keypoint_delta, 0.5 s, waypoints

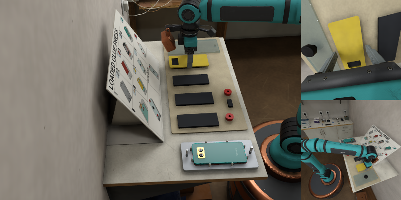R 117 797 989, 0 100 0, 3 0 -100, 83. Camera 832, -4 73 69, 100 5 0

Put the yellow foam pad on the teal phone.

R500508500501500495501500504
